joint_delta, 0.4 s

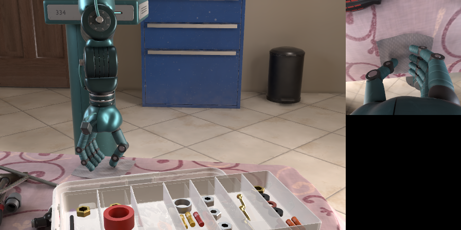R joints -17 82 77 1 22 115, 615 179 445, 0 -1 -100, -14 -99 1, 25, tips 0 -23 144, 35 21 146, 12 21 146, -12 21 147, -35 21 146. Camera 1595 414 886, -95 -6 -31, -7 100 0

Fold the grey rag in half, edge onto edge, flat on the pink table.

R500510491500499500499t500500501i500499500m500499500r500500500l500499500
